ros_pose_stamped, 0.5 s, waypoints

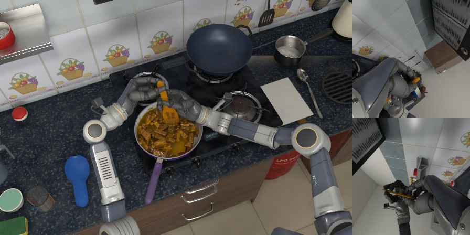R 668 56 408, -17 80 57, 98 22 -1, 0, tips 14 44 121, 33 62 128, 4 56 125, -12 52 121, -24 54 108. L 676 58 480, -25 -96 9, -97 25 1, 0, tips 15 -37 124, 25 -52 126, 6 -53 125, -10 -41 58, -22 -40 53. Base. Camera 42 237 1351, 50 -17 -85, -36 -93 -2
right_pose: {position: {x: 0.6679, y: 0.0563, z: 0.4076}, orientation: {x: -0.293, y: -0.358, z: -0.553, w: 0.693}}
right_gripper: {position: 0.0000}
right_thumb: {thumb_x: 0.0143, thumb_y: 0.0441, thumb_z: 0.1215}
right_index: {index_x: 0.0326, index_y: 0.0618, index_z: 0.1276}
right_middle: {middle_x: 0.0044, middle_y: 0.0560, middle_z: 0.1255}
right_ring: {ring_x: -0.0121, ring_y: 0.0521, ring_z: 0.1212}
right_little: {little_x: -0.0238, little_y: 0.0544, little_z: 0.1076}
left_pose: {position: {x: 0.6762, y: 0.0584, z: 0.4799}, orientation: {x: 0.414, y: -0.533, z: 0.450, w: 0.585}}
left_gripper: {position: 0.0000}
left_thumb: {thumb_x: 0.0154, thumb_y: -0.0374, thumb_z: 0.1241}
left_index: {index_x: 0.0253, index_y: -0.0520, index_z: 0.1255}
left_middle: {middle_x: 0.0056, middle_y: -0.0527, middle_z: 0.1249}
left_ring: {ring_x: -0.0100, ring_y: -0.0412, ring_z: 0.0581}
left_little: {little_x: -0.0215, little_y: -0.0401, little_z: 0.0532}
base: {forward: 0.0000, left: 0.0000, turn_left: 0.000}

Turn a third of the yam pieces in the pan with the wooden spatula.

right_pose: {position: {x: 0.6683, y: 0.0558, z: 0.4077}, orientation: {x: -0.293, y: -0.358, z: -0.553, w: 0.693}}
right_gripper: {position: 0.0469}
right_thumb: {thumb_x: 0.0153, thumb_y: 0.0148, thumb_z: 0.1239}
right_index: {index_x: 0.0265, index_y: 0.0817, index_z: 0.1257}
right_middle: {middle_x: 0.0044, middle_y: 0.0759, middle_z: 0.1254}
right_ring: {ring_x: -0.0121, ring_y: 0.0787, ring_z: 0.1213}
right_little: {little_x: -0.0270, little_y: 0.0816, little_z: 0.1099}
left_pose: {position: {x: 0.6762, y: 0.0583, z: 0.4800}, orientation: {x: 0.417, y: -0.535, z: 0.449, w: 0.582}}
left_thumb: {thumb_x: 0.0184, thumb_y: -0.0594, thumb_z: 0.1152}
left_index: {index_x: 0.0213, index_y: -0.0406, index_z: 0.1207}
left_middle: {middle_x: 0.0053, middle_y: -0.0448, middle_z: 0.1202}
left_ring: {ring_x: -0.0100, ring_y: -0.0415, ring_z: 0.0565}
left_little: {little_x: -0.0213, little_y: -0.0407, little_z: 0.0522}
base: {forward: 0.0003, left: 0.0003, turn_left: 0.000}
